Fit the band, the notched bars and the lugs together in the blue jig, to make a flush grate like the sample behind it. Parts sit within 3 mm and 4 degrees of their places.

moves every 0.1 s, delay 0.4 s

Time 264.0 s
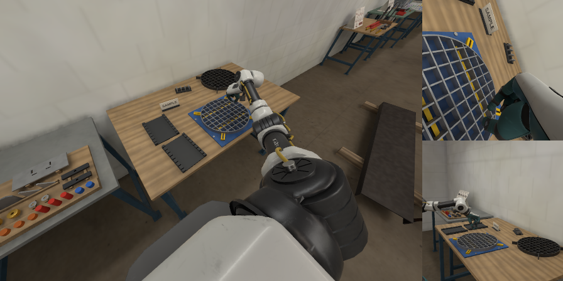C554 R538639431516594531411500545003t515533624i516559625m506544575r490540566l478539560e555596328 E462552

Re504515504
Re503516505
Re503516505
Re502516505
Re502516505
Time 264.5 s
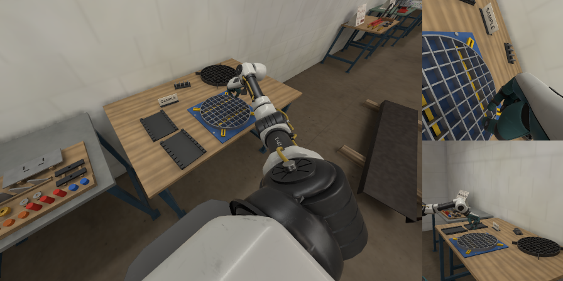C554 R539629430516594531411500545003t515533624i516559625m506544575r490540566l478539560e557594328 E462552

Re502516506
Re501514506
Re501512505
Re500510505
R499499498e499509504
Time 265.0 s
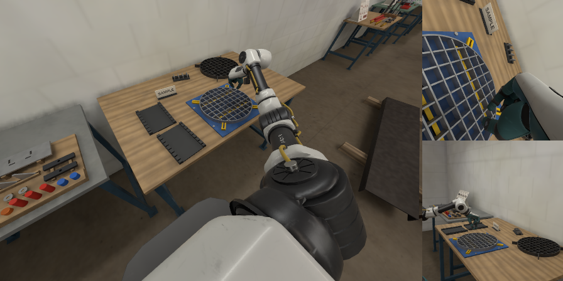C555 R541615428516594531411500545003t515533624i516559625m506544575r490540566l478539560e561589328 E462552

Re499508504
hold
Re500504502
hold
R500500498
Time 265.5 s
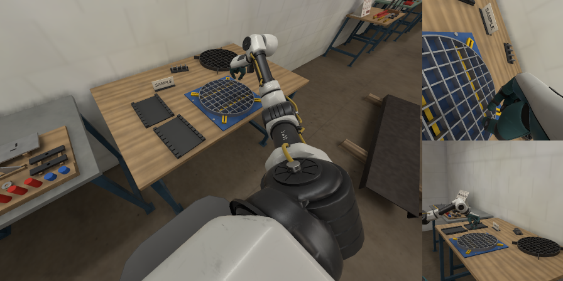C556 R542606426516594531411500545003t515533624i516559625m506544575r490540566l478539560e563586327 E462552

hold
hold
hold
R497499502502500499500t500499500i499502500
R493500508505499498500
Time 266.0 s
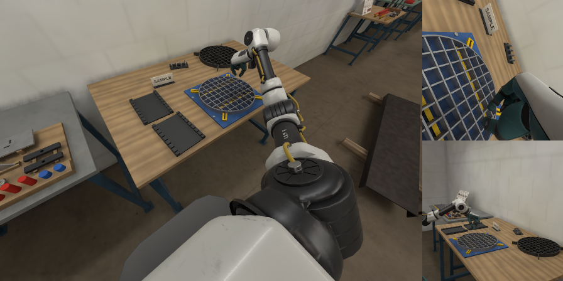C556 R543604425516594531411500545003t515533624i516559625m506544575r490540566l478539560e563585327 E462552

R486501518510499497500t500499500
R481505526514499496500
R477511530516499495500
R478517529517499495500
R483517522514499496500
R490514514509499498500
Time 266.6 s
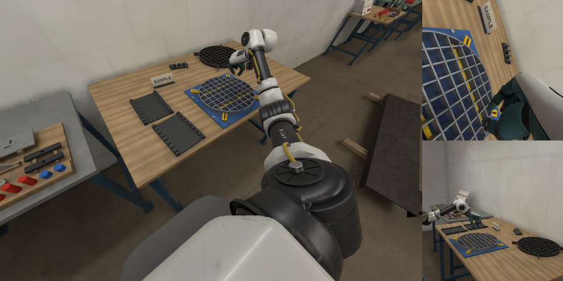C556 R540605431518590539410499544005t515532624i515561625m506544575r490540566l478539560e556587329 E462552

R495507506505500499500
hold
R499499498
hold
hold
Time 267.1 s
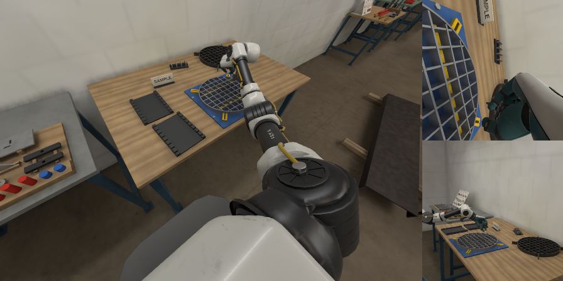C556 R532612444522579557410495542005t515532624i515561625m506544575r490540566l478539560e547589330 E462552

hold
hold
B500498501
B499495504
B498491507
B498488509
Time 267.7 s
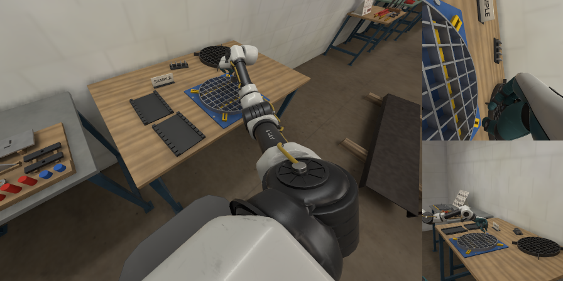C556 R532613444522579558410494543005t515532624i515561625m506544575r490540566l478539560e547589330 E462552

B498484511
B497481514
B497477517
B497474519
B496471521
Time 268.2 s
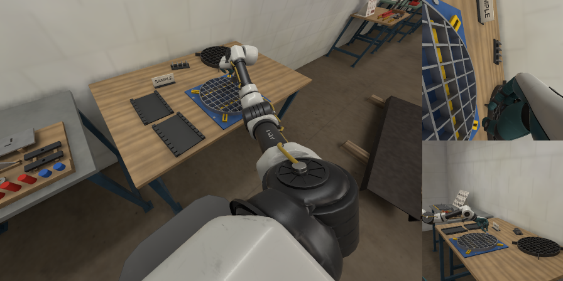C556 R532613444522579558410494543005t515532624i515561625m506544575r490540566l478539560e547589331 E462552

B495468523
B495465526
B495463528
B495460529
B495457531
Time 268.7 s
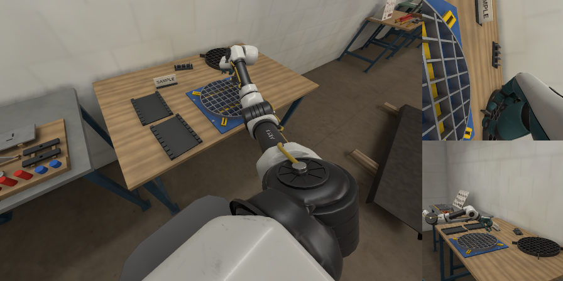C556 R532613444522579558410495543005t515532624i515561625m506544575r490540566l478539560e548589331 E462552

B494456532
B494455534
B494453535
B494452535
B494450536
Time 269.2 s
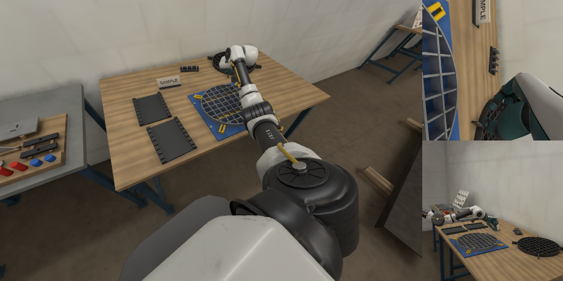C556 R532613444522579558410495543005t515532624i515561625m506544575r490540566l478539560e547589332 E462552

B494449537
B493449538
B493449538
B494449538
B494449537
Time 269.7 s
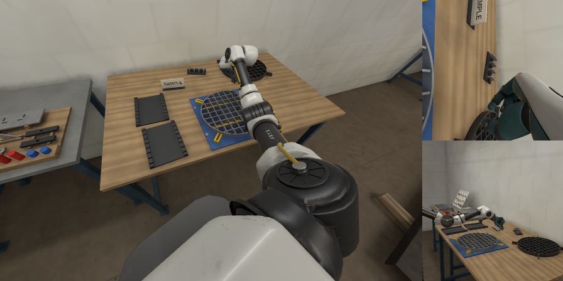C556 R532613444522579558410495543005t515532624i515561625m506544575r490540566l478539560e547589332 E462552

B494450536
B494450537
B494452536
B494453534
B494454533
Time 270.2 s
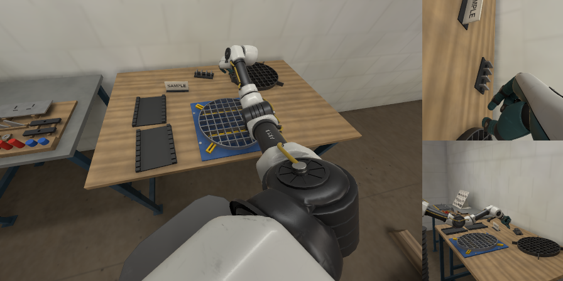C556 R532613444522579558410495543005t515532624i515561625m506544575r490540566l478539560e547589332 E462552

B494456532
B494458531
B495460530
B495463527
B495466525
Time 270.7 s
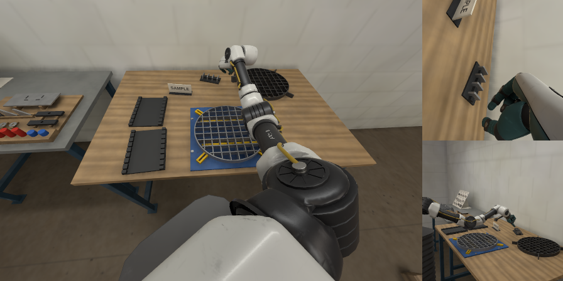C556 R531613444522579558410495543005t515532624i515561625m506544575r490540566l478539560e547589331 E462552

B496469523
B497471521
B497474519
B497478517
B497481514
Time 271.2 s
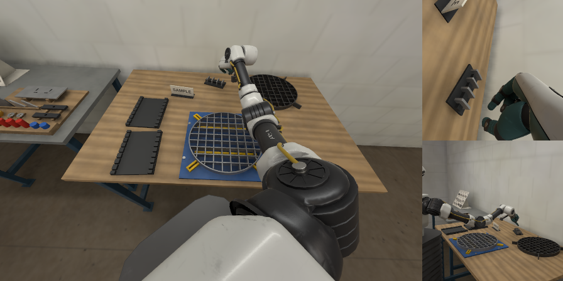C556 R531613444522579558410494543005t515532624i515561625m506544575r490540566l478539560e546589330 E462552

B497484511
B498488509
B499492506
B499495504
hold
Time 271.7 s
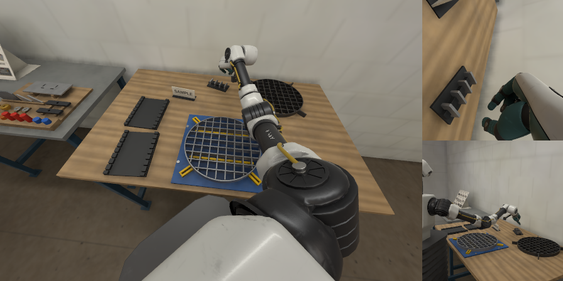C556 R531613444522579558410495543005t515532624i515561625m506544575r490540566l478539560e546590329 E462552

hold
hold
hold
hold
R501502498
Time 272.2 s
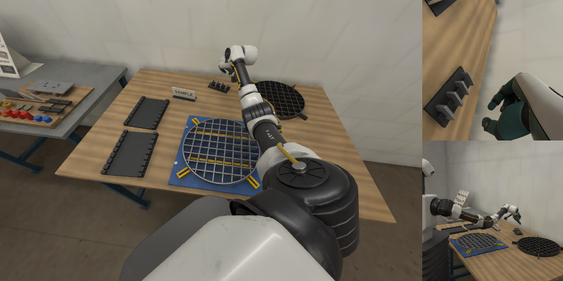C556 R531613444522579558410495543005t515532624i515561625m506544575r490540566l478539560e546590329 E462552

R501507498
R502515498
R503520498
R504525498
R503527498
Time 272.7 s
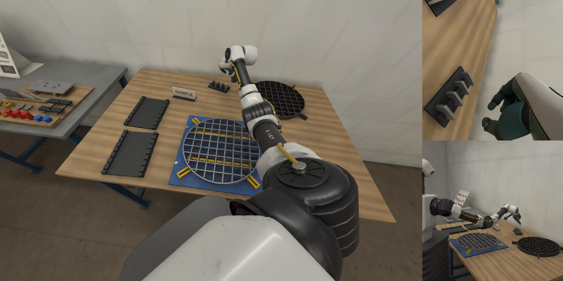C556 R532614444522579558410494543005t515532624i515561625m506544575r490540566l478539560e547590329 E462552

R502526498
R501524498
R501518498
R500511498
R499504497
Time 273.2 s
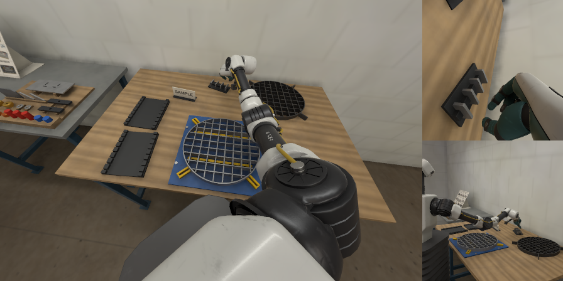C556 R533627444522579557410494543005t515532624i515561625m506544575r490540566l478539560e546592328 E462552

R499500497
hold
hold
hold
Rt500505500i500496500
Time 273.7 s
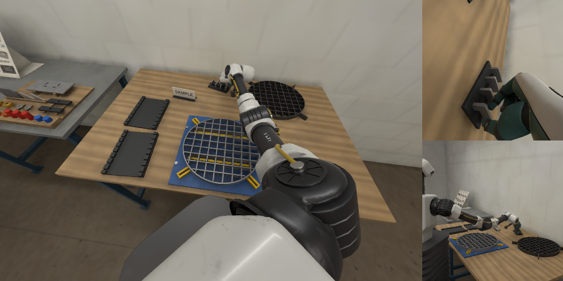C556 R534634444522579558410494543005t515532624i515561625m506544575r490540566l478539560e545593328 E462552

hold
hold
Rt500504500i500496500
Rt500504500i500496500
Rt500502500i500496500
Rt501503499i501497499m500500499
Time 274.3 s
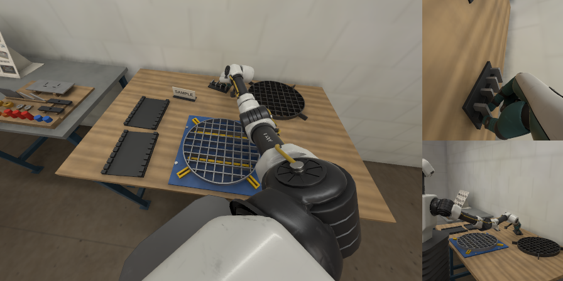C556 R534634444522579558410494543000t515536624i516557625m506544575r490540566l478539560e545593328 E462552

Rt501508497i501493497m500500497r500500497l501501498
Rt501509497i501493497
Rt501509497i501492497m500500497r500500497l501501497
Rm500500497r500500497
Rm500500497l500500498
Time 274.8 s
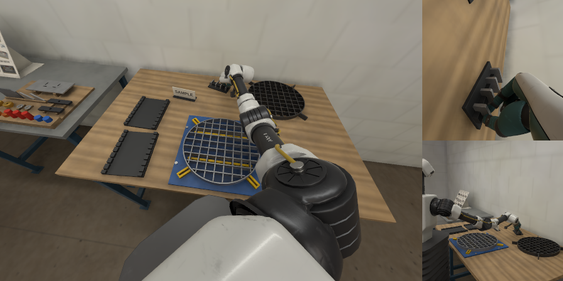C556 R534634444522579558410495543000t515538624i516555625m506544573r490540565l479539559e545593328 E462552

Rm500500497r500500497l500500498
R500496498
R500492498m500500497r500501497l500501498
R500485498
R500477497m500500497r500501498l500501498
R499469496500499500500
R496465490500497500500m500501497r500501498l500501498
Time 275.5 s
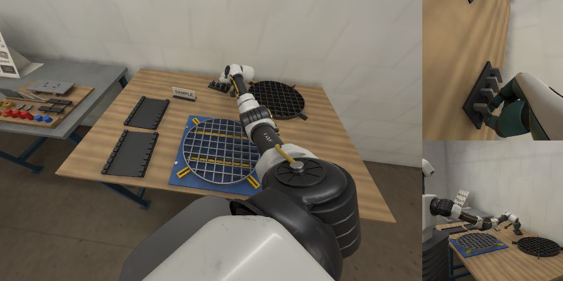C556 R534634444522579558410495543000t515539624i516555625m506544568r490540560l479540554e545593328 E462552

R492463483500493500500
R486467472500489500500
R482472463500485501500r499501499
R478483456500482501500
R476490453500480501500
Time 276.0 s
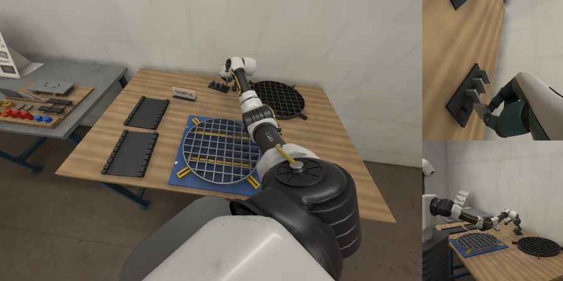C556 R532621442521579558409495540000t515539624i516555625m506545564r490542557l478542552e550593327 E462552

R476496453499480500500
R476498453499479500500
R475499453499479501500
R475499454499480501500
R475498454499480501500
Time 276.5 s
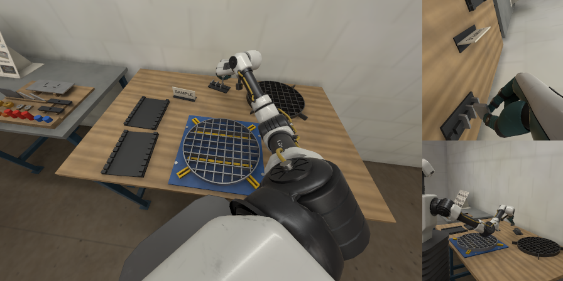C556 R522612424504578562401494514000t515539624i516555625m506545563r490543556l478542551e568597319 E462552

R476498454500480501500
R476499454500480501500
R476502455499480501500
R475508455499479501500
R475515456499480501500
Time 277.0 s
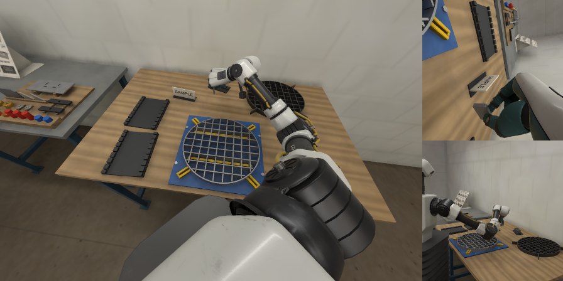C556 R509612401483579559402494480000t515539624i516555625m506545563r490543556l478542551e581593314 E462552

R477521459499481501500
R480523464500484501500
R485520473500488501500
R490514482500492500500
R495507491
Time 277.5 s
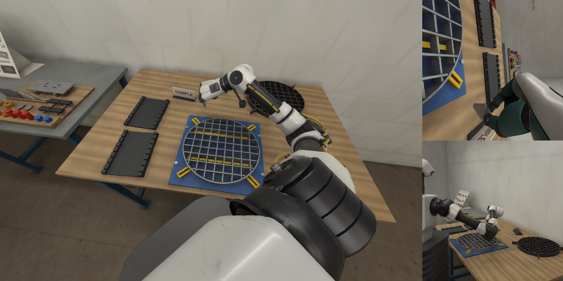C556 R496617379464579550415493448000t515539624i516555625m506545563r490543556l478542551e583596311 E462552

hold
hold
hold
hold
hold
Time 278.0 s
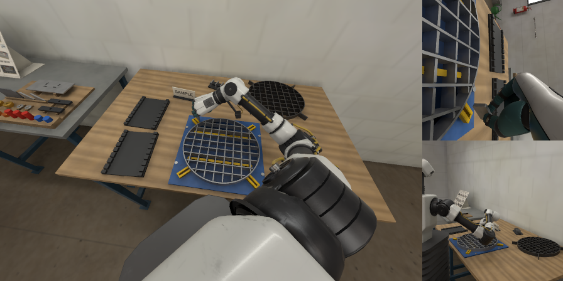C556 R491625369456578544424493436000t515539624i516555625m506545563r490543556l478542551e581602308 E462552

R499498500
hold
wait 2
R500500499499501500500
R499502499
R499504499499502501500
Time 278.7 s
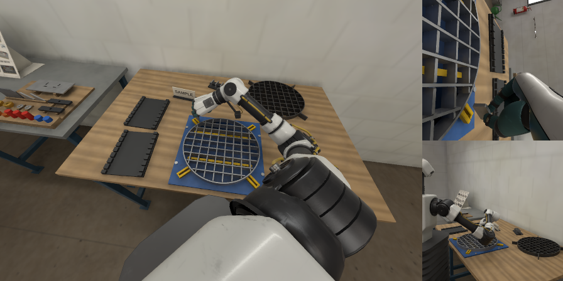C556 R491625370456578544424493436000t515539624i516555625m506545563r490543556l478542551e580602308 E462552

R499504499499502501500
R500504499
R499504498
R500505497
R501504497
R501503497
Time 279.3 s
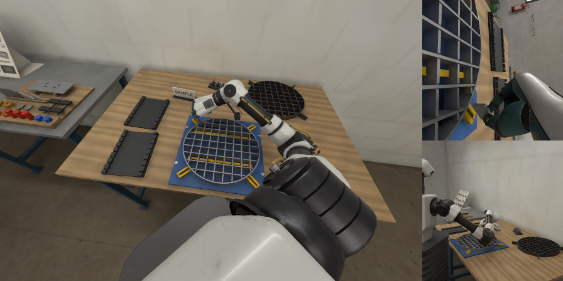C556 R490627370456579543422491438000t515539624i516555625m506545563r490543556l478542551e580603307 E462552

R501503498
R500504498
R500505499
R499505499
R499504499
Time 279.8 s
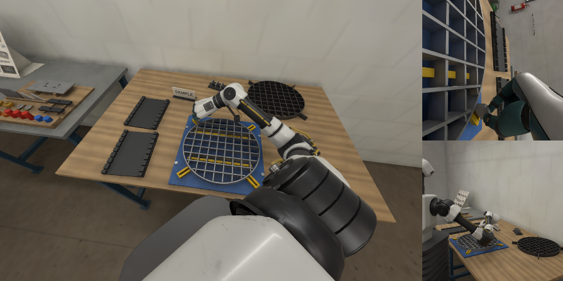C556 R491630369456579543422491438000t515539624i516555625m506545563r490543556l478542551e580604306 E462552

R499503499
R500503499
hold
hold
hold
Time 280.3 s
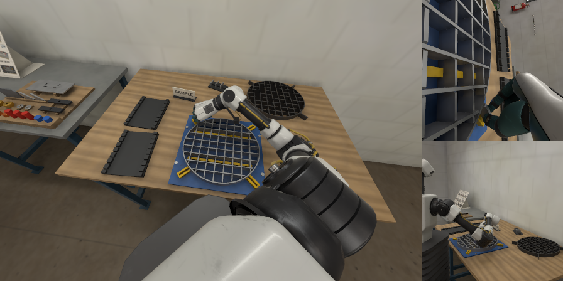C556 R491633369456579543422491438000t515539624i516555625m506545563r490543556l478542551e579606305 E462552

Rt501504499i501496499
Rt501500500i500499500
Rt500498500i500502500
Rt500496500i499504500
Rt500496500i499505500
Rt500496500m500500501r500500501
Rm500499505r500500503l501498503
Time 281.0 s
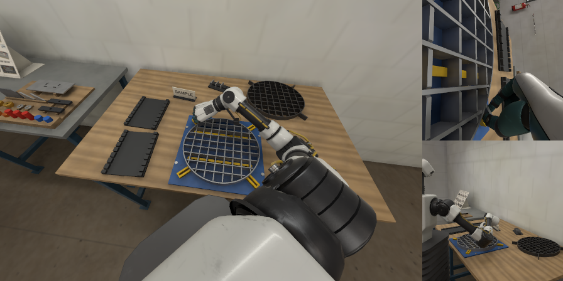C556 R491634369456579543422491438000t515538624i516556626m506545563r490543556l478542551e579606305 E462552

Rt500498500m500499504r500499503l500499503
Rm500499507r500498506l500499504
Rm500500504r500499503
Rm500501504r500500502
Rm500500502r500500502l501498503
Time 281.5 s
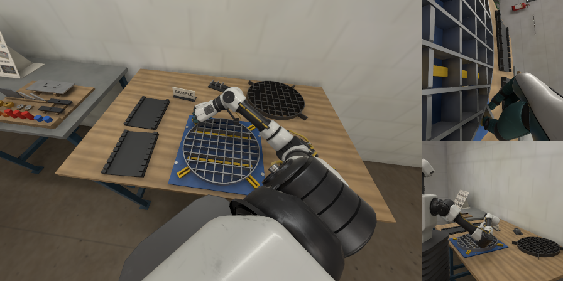C556 R491634369456579543422491438005t515533624i515562626m506544566r490542558l478541553e579606305 E462552

Rm500500502
R499498498m500500502r500500502l501499503
R499493498r500500502
R500486499m500500502r500500502
R501477502500501500500
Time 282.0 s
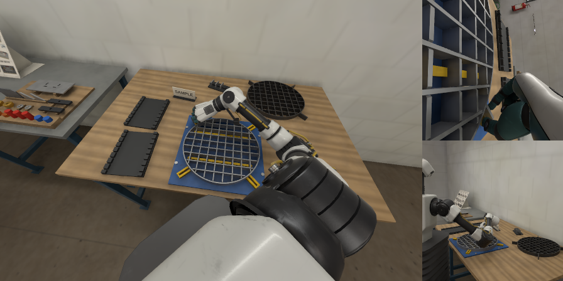C556 R491634369456579543422491438005t515532624i515562626m507544572r490541563l478539558e579606305 E462552

R503470506500503500500
R508465515500507500500
R514464524500511499500
R520468535500515499500
R525474541501518499500
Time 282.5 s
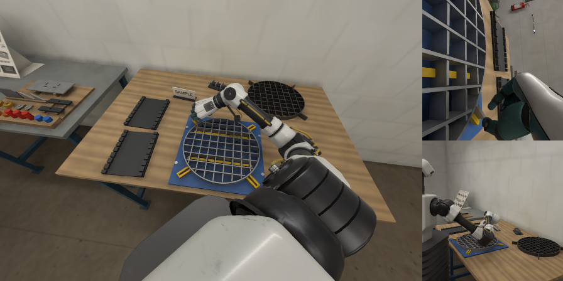C556 R492625371458579545420491440006t515532624i515562626m507544575r490541565l479539559e582601307 E462552

R527483544501520500500
R529491544501520500500
R529496543501520500500
R530498543501520499500
R531499542500521499500
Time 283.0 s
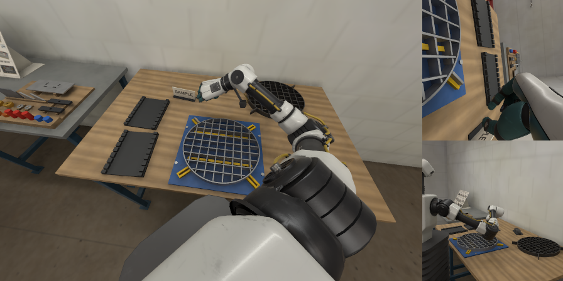C556 R504613390472579554407492465006t515532624i515562626m507544575r490541565l479539559e586590312 E462552

R532499541500521499500
R534498540501521499500
R534498539501520499500
R535498538501520499500
R536499538501520499500
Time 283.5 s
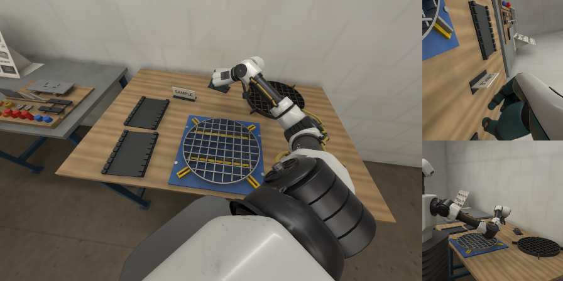C556 R519613410491580560400492496006t515532624i515562626m507544575r490541565l479539559e581592315 E462552

R537499537501520498500
R538498537501520498500
R535498533501519498500
R532498528501517499500
R523498520501513499500
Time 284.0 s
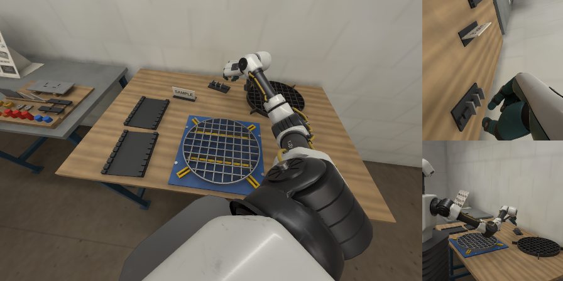C556 R538613430513579559405493529006t515532624i515562626m507544575r490541565l479539559e571593320 E462552

R515498512501508499500
R507498504501504499500
hold
R500498498
hold
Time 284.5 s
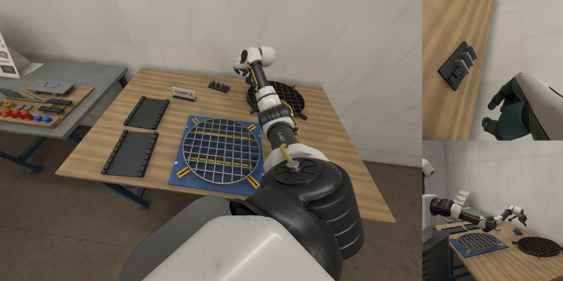C556 R553613443528579554415494553006t515532624i515562626m507544575r490541565l479539559e559588327 E462552

hold
B500500505
B500499519
B500499535
B500499543
B500499538
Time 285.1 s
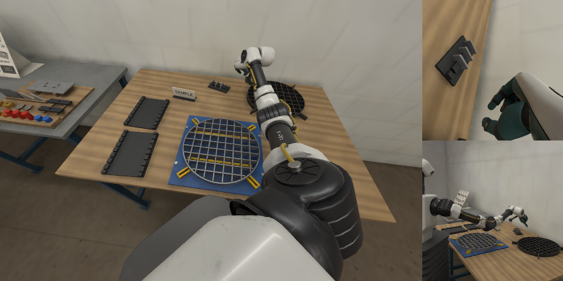C556 R553613444529579554416494553006t515532624i515562626m507544575r490541565l479539559e558588328 E462552

B500500522
hold
hold
hold
hold
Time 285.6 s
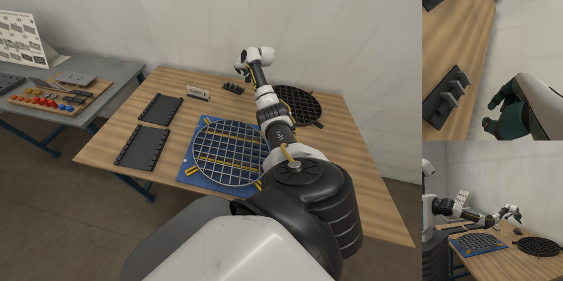C556 R553613443529579554416494553006t515532624i515562626m507544575r490541565l479539559e559588327 E462552

hold
hold
hold
hold
R500502498
